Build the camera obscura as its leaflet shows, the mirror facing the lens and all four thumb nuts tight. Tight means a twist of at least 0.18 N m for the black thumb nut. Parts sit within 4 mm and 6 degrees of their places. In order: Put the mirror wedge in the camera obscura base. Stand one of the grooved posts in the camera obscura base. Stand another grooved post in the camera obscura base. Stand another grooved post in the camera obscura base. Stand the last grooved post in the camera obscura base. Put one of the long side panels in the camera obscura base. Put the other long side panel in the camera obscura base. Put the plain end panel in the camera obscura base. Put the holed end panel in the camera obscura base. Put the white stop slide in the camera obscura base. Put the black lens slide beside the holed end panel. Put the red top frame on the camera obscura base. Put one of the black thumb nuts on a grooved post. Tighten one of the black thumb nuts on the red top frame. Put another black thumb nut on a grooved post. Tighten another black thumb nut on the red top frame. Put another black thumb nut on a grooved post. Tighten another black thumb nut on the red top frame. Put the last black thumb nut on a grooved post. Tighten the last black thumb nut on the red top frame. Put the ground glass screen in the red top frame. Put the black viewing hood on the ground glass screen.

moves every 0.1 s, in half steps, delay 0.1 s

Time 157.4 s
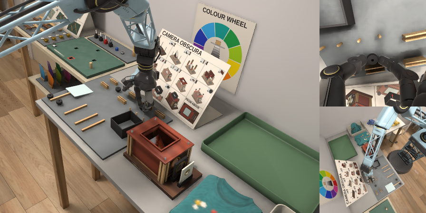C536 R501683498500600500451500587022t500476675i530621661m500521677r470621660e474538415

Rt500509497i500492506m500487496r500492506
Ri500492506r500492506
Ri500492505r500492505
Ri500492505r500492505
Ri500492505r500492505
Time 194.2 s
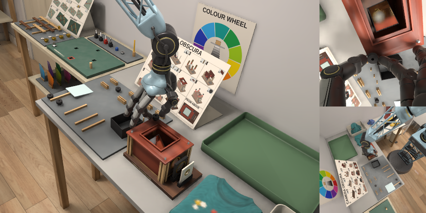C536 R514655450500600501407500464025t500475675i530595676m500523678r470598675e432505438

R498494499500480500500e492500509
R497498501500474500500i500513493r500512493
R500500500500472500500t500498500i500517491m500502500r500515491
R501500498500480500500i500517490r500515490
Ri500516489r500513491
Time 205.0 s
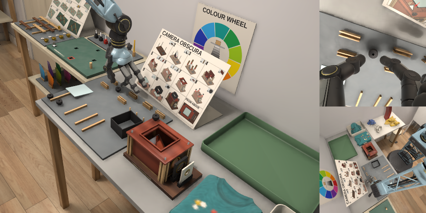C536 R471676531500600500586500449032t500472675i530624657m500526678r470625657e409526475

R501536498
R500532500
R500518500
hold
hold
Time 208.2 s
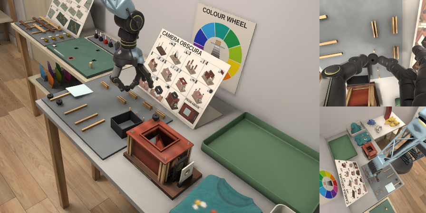C536 R484659496500600500583500556020t500477675i530594676m500521678r470595676e427505443

R529484427500434500500
R527482431500434500500
R527482431499434502500
R528482429499434502500
R528484429500436500500
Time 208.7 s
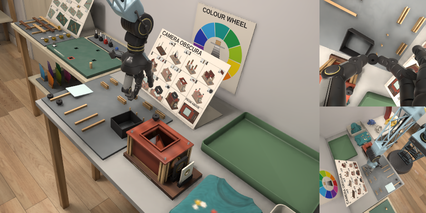C536 R493654475500600500527500596020t500477675i530594676m500521678r470595676e436498421

R528486429500436500500
R532488431500434500500
R532490431498434499500
R530492430498434499500
R528492429500434500500
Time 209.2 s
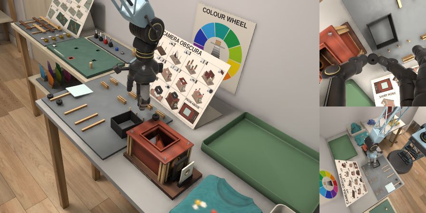C536 R501651458500600500472500596020t500477675i530594676m500521678r470595676e441496406

R529492427500434500500
R530490426500436500500
R529492426500436500500
R532496420500434500500
R532498416499434502500
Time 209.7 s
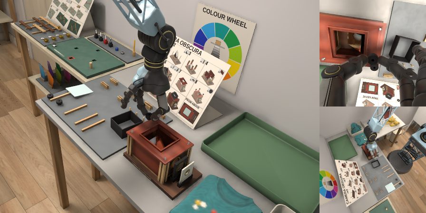C536 R510648436500600500417500556020t500477675i530594676m500521678r470595676e446496384

R532498414500434500500
R536498411500436500500
R536502405500438500500
R535508406500442500500
R528514425500464500500
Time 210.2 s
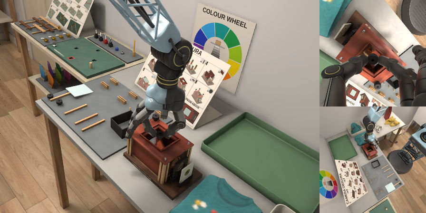C536 R519648411500600500400500498020t500477675i530594676m500521678r470595676e449500363

R517518451
R509512478
R503504493
hold
hold
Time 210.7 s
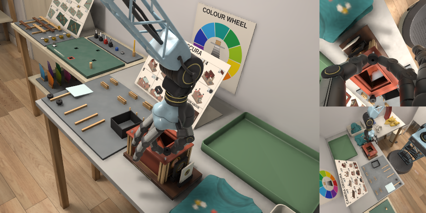C536 R523651402499600500401500488020t500477675i530594676m500521678r470595676e451502359

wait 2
R500502500
R500506500
R497510501501500498500
R497512501
R498510499
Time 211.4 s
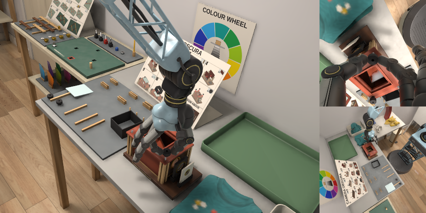C536 R523653402500600500401500488020t500477675i530594676m500521678r470595676e451503359

R500508500
R500506500
R500504500
hold
R501500503
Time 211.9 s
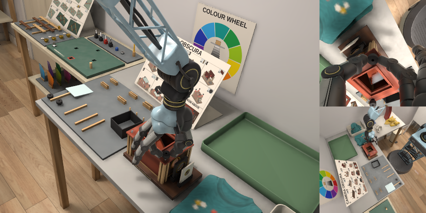C536 R523655402500600500401500488020t500477675i530594676m500521678r470595676e452504359

R498500504
R497500501
R496500498
R499500497
R501502498
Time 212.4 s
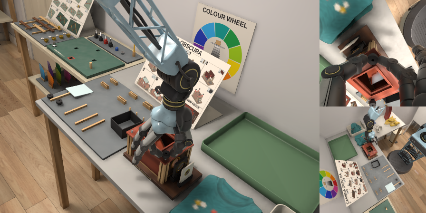C536 R522655402500600500401500488020t500477675i530594676m500521678r470595676e452503359

R500504500
hold
hold
R500500500
hold
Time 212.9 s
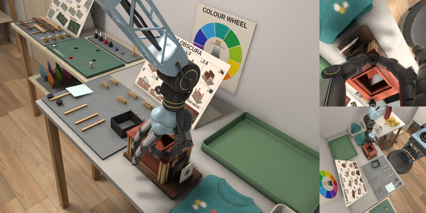C536 R522655402500600500401500488020t500477675i530594676m500521678r470595676e452504359

hold
R500502500
hold
hold
R498500499500506500500
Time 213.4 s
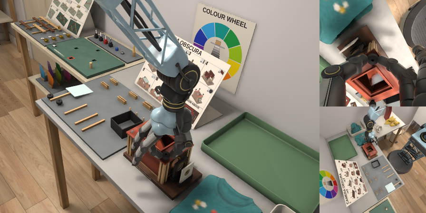C536 R522656402500600500401500488020t500477675i530594676m500520678r470595676e453504359

R498500499500542500500
R498500499500580500500
R499500502500598500500
R500500500500602500500
R498498499500602500500
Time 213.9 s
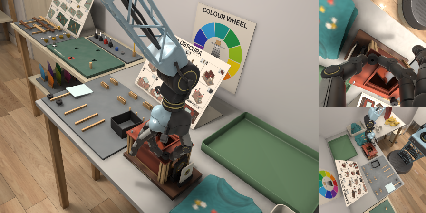C536 R522656402501600500411500546020t500477675i530594676m500520677r470595676e451501369

R498500499499602502500
R498500499499600502500
R498500499500600500500
R498500499500602500500
R498500499500602500500
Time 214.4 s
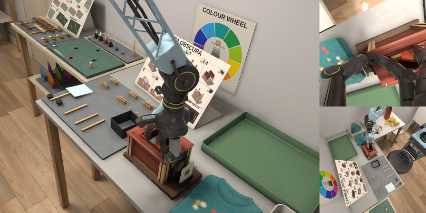C536 R522656402501600500487500599020t500477675i530594676m500520677r470595676e449499382

R498500499499600502500
R498500499499600502500
R498500499500602500500
R498500499498602499500
R498500499500600500500
